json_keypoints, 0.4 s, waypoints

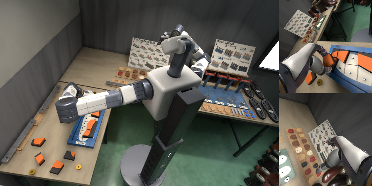R 538 -317 377, 0 0 -100, 100 0 0, 96, tips 15 -12 123, 21 106 124, 4 106 125, -13 107 122, -28 104 102. L 375 378 100, 2 -5 -100, -18 98 -6, 45, tips 14 -16 124, 24 -74 126, 6 -77 125, -10 -42 56, -22 -42 51. Camera -471 631 1066, 57 -46 -68, -50 -85 16
{"right": {"points": [538.4, -317.5, 497.1, 480.3, -317.5, 377.1, 596.3, -317.5, 377.1], "thumb": [15.0, -12.0, 123.1], "index": [21.1, 105.6, 124.2], "middle": [4.0, 106.2, 125.3], "ring": [-12.5, 106.7, 121.6], "little": [-28.1, 104.4, 102.2]}, "left": {"points": [372.1, 384.7, 220.2, 369.1, 410.0, 98.6, 381.0, 346.7, 102.2], "thumb": [14.2, -15.8, 124.3], "index": [23.6, -73.8, 125.6], "middle": [6.0, -76.9, 125.2], "ring": [-9.9, -42.2, 56.2], "little": [-21.8, -42.1, 50.9]}}

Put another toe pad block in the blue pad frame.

{"left": {"points": [325.8, 383.5, 219.8, 331.5, 401.0, 98.6, 318.4, 352.8, 101.4], "thumb": [15.2, -33.8, 121.3], "index": [22.7, -64.8, 123.4], "middle": [6.5, -67.6, 123.1], "ring": [-10.2, -41.6, 56.5], "little": [-21.3, -41.7, 51.2]}}
